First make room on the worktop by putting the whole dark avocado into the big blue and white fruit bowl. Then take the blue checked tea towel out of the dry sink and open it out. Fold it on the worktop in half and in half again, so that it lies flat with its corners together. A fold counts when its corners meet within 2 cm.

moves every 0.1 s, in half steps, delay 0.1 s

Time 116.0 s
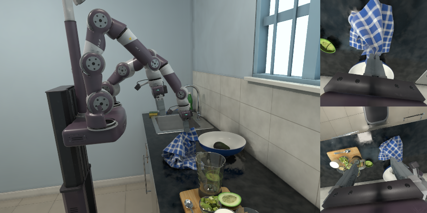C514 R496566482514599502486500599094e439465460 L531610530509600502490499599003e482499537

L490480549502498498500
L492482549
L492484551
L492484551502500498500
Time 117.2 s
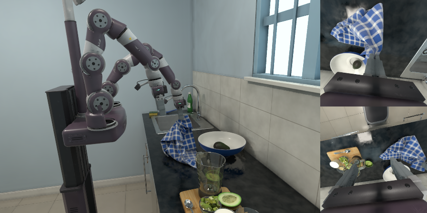C514 R496566482514599502486500599094e439465460 L527601562513599503489498599003e476490556

hold
L496498500
hold
hold
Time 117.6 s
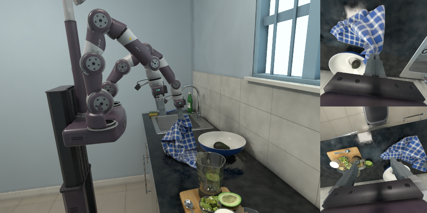C514 R496566482514599502486500599094e439465460 L527601563513599503489498599003e475490556

hold
L498498498
hold
L498498498
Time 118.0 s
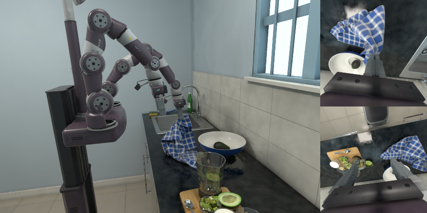C514 R496566482514599502486500599094e439465460 L527601563513599503489498599003e475490556

hold
hold
L496486502500498496500
L496472506500498494500
L493458507503498490500
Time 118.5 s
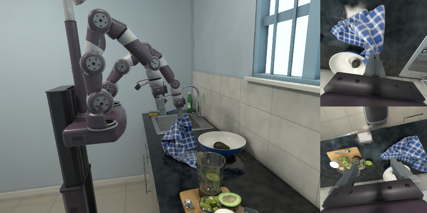C514 R496566482514599502486500599094e439465460 L527599563515599504488498599003e475489556

L491448509503496486500
L489436513503496482500
L489426517504496480500
L489418515504496480500
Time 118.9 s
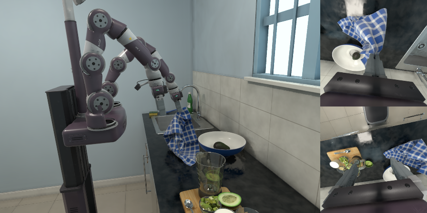C514 R496566482514599502486500599094e439465460 L525587566526596506485497599003e466481556

L491416513506496480500
L491418511506494480500
L491418509504494478500
L491416509504496478500
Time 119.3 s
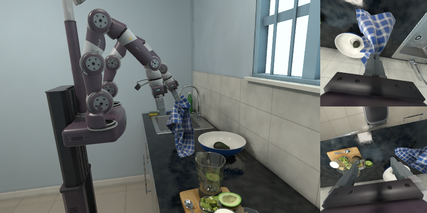C514 R496566482514599502486500599094e439465460 L523569569541591511481497598003e450472555

L489416513506496478500
L491420515506498476500
L493418515506498474500
L493416515506498474500
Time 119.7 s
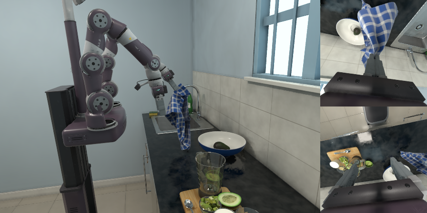C514 R496566482514599502486500599094e439465460 L522551572556581515479497598003e434466553

L493414513506498474500
L493414511506498474500
L495414510506498474500
L497416512504498474500
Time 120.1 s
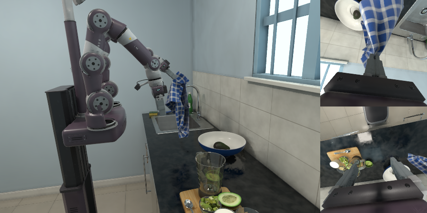C514 R496566482514599502486500599094e439465460 L520532575571568519476497597003e419464550

L497420514504498474500
L495426512506498476500
L493438507506498480500
L496454506503498486500
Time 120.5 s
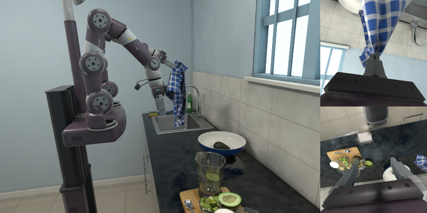C514 R496566482514599502486500599094e439465460 L519516577582553523475498597003e409464548

L498468504503500490500
L498482502
L498494502500500498500
hold
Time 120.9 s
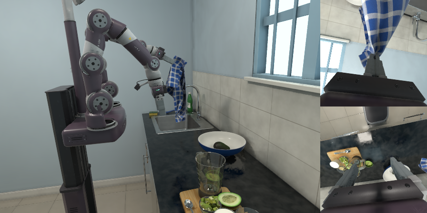C514 R496566482514599502486500599094e439465460 L519510578585548524474498597003e405465546

hold
hold
hold
R498496500 L500496498
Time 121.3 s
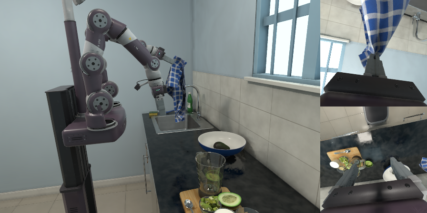C514 R496566482514599502486500599094e439465460 L519510578585548524474498597003e405465546

R498484500e500486500 L500484498e500486500
R500468500e502468500 L498468500e500468500
R500456498e500458500 L498454500e498458500
R498450498e494458498 L498448500e498458500
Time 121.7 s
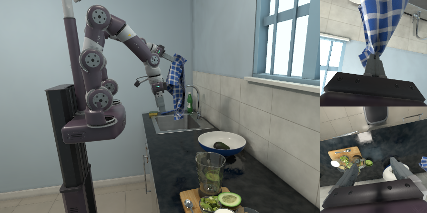C514 R496561482514599502486500599094e439462460 L519505578585547524474498597003e405462546

R498450500e494460498 L498450498e498460500
R500456500e500460500 L498456498e500460500
R500470500e508460503 L498468500e502460500
R498486500e510472505 L500484500e504472500
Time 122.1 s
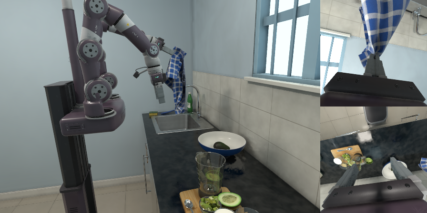C514 R496551482514599502486500599094e438452459 L519495578585548523474498597003e405452546

hold
R500498498
hold
hold
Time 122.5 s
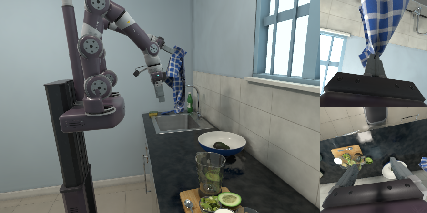C514 R496551482514599502486500599094e439449460 L519494578585548523474498597003e406449546

hold
hold
hold
hold
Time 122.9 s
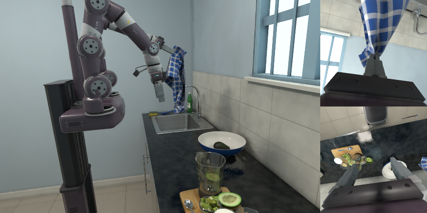C514 R496550482514599502486500599094e439449460 L519494578585548523474498597003e405449546

hold
hold
hold
hold
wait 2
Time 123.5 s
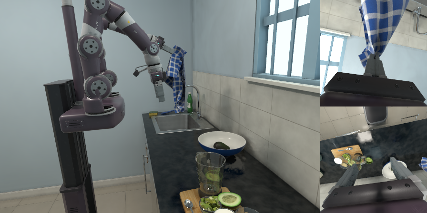C514 R496550482514599502486500599094e439449460 L519494578585548523474498597003e405449546

hold
R502500502
R511502507502498496500 L498496500
R523506514503494492496 L498492500
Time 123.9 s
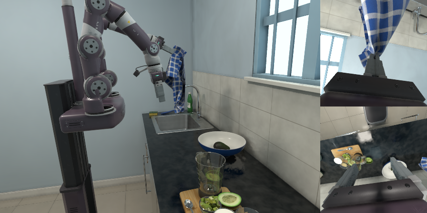C514 R496551483514599503486500599094e439449460 L519494578585548523474498597003e405449546

R538510521505492486500 L500490500500500498500
R554512529507488483495 L500488500
R567516540510484479500 L500486500
R576518548510482473495 L500484498500500498500
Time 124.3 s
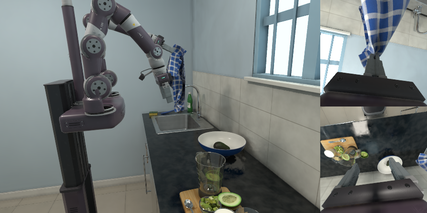C514 R507553488524597508478497597086e445450462 L519492578585547524474498597003e405449546

R580518551511482469500 L500482500
R582516553511482467496 L498482500
R578516551509482467500 L498482500500500498500
R572516550509484467495 L498482498
